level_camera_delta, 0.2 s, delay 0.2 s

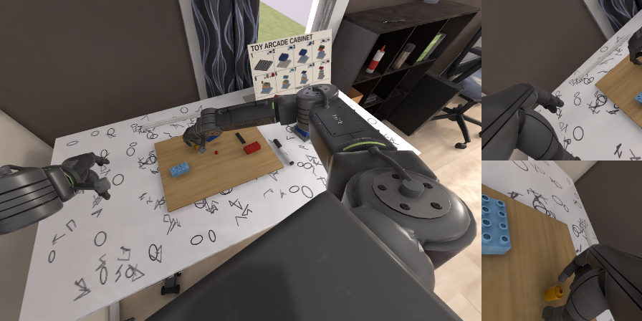R -179 547 455, 2 99 15, -93 -4 35, 23, tips 12 14 104, 13 64 105, 6 37 63, -8 34 55, -18 33 50. L -334 381 216, -7 99 16, 39 17 -90, 81, tips 12 8 104, 20 -86 105, 5 -87 105, -9 -34 55, -18 -33 50. Base. Head -33 55. Camera 1286, 0 82 58, 100 0 0

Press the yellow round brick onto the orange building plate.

R501502501483509502499t500499500i500500500m500500500r500500499l500500500 L500500500t500500500i500501500m500500500r500500500l500500500 B500500500
